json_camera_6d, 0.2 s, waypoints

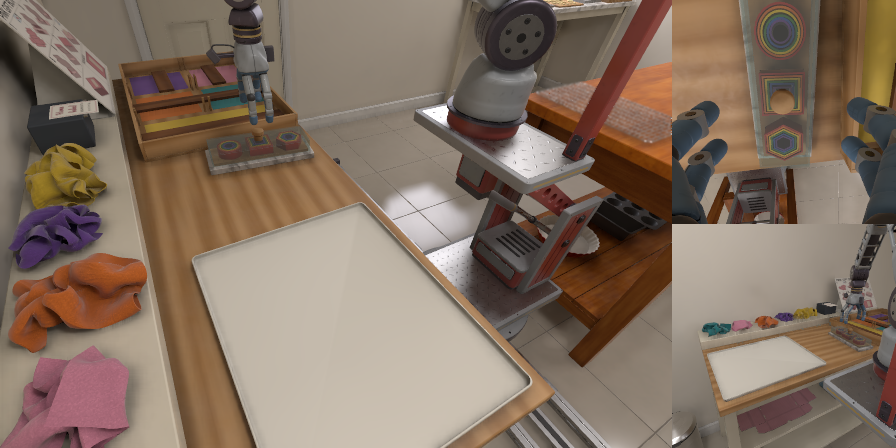R -195 -284 875, -4 74 67, -37 -64 68, 104, tips 19 -60 146, 18 60 147, -18 60 147, -18 -60 147. Base. Camera 1359, 4 -74 -67
{"arm": {"position": [-0.195, -0.284, 0.875], "rotation": [-0.929, 0.220, -0.297, -0.367, -0.637, 0.677], "gripper": 0.104, "thumb": [0.019, -0.060, 0.146], "index": [0.018, 0.060, 0.147], "middle": [-0.018, 0.060, 0.147], "ring": [-0.018, -0.060, 0.147]}, "base": [0.000, 0.000, 0.000]}

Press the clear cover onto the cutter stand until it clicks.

{"arm": {"position": [-0.195, -0.287, 0.873], "rotation": [-0.928, 0.222, -0.299, -0.371, -0.631, 0.681], "gripper": 0.105, "thumb": [0.019, -0.061, 0.146], "index": [0.018, 0.060, 0.147], "middle": [-0.018, 0.060, 0.147], "ring": [-0.018, -0.060, 0.147]}, "base": [0.000, 0.000, 0.000]}
